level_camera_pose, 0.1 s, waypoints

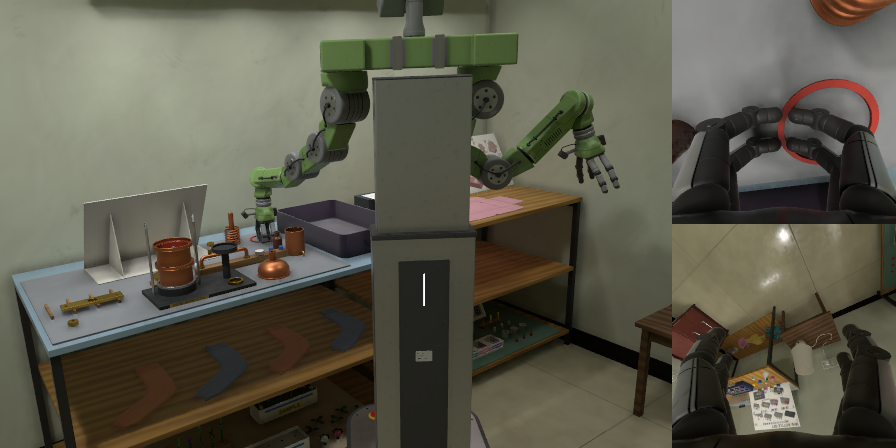R 788 386 1794, 34 94 3, -8 0 100, 126, tips 18 -74 147, 18 74 147, -18 74 147, -18 -74 147. L -297 671 2222, 0 100 0, -38 0 93, 5, tips 18 11 130, 18 -10 130, -18 -10 130, -18 11 130. Base. Camera 1454, -1 26 96, 100 4 0
R697596698534594503492500600126t500500500i500500500m500500500r500500500 L426668806500600500462500593005t500500500i500500500m500500500r500500500 B500500500

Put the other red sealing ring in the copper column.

R697596698534594503491500600126 L426653806501600500462500593000t500498499i500505498m500505498r500495497
